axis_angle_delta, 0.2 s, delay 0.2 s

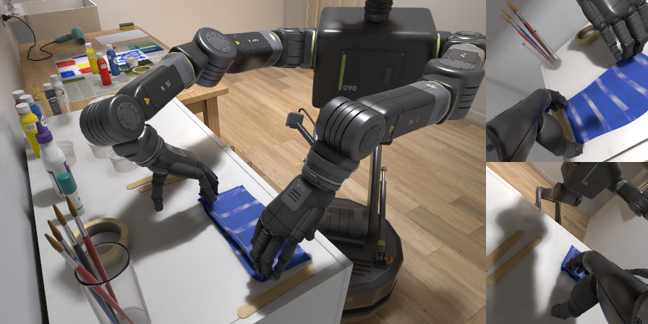R 587 -351 39, 6 -6 -100, -70 71 -8, 80, tips 15 0 124, 21 94 126, 4 95 125, -13 95 122, -27 94 107. L 668 -135 39, -6 6 -100, -70 71 9, 80, tips 15 1 124, 21 -94 125, 4 -94 125, -12 -95 122, -28 -96 107. Camera 1052 -94 482, -79 -22 -58, -25 97 -4

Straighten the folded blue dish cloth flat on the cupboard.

right position: 0.4 -0.6 -1.9; thumb: 0.0 0.0 0.0; index: 0.0 0.0 0.0; ring: 0.0 0.1 0.0; little: 0.0 0.2 0.0
left position: 0.4 -0.3 -2.0; rotation: 0.95 -0.30 0.08 0.2; gripper: 8.0; thumb: 0.0 0.0 0.0; index: 0.0 0.0 0.0; middle: 0.0 0.1 0.0; ring: 0.0 0.0 0.0; little: 0.0 0.0 0.0
